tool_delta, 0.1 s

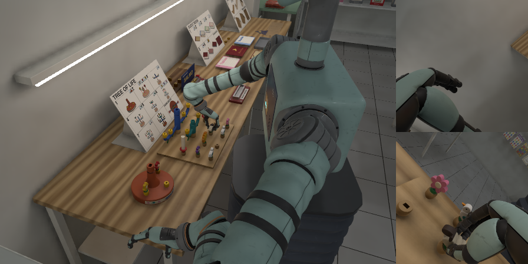R 69 867 1201, 0 100 0, 93 0 -36, 12, tips 13 25 104, 18 49 105, 4 50 105. L -120 719 460, -42 91 5, 90 42 -10, 81, tips 13 10 103, 18 -89 104, 3 -90 105. Base. Camera 925, 0 60 80, 100 0 0

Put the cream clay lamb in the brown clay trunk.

R500500499500500500488t502515495i499492498m500496498 L500500500 B500500500
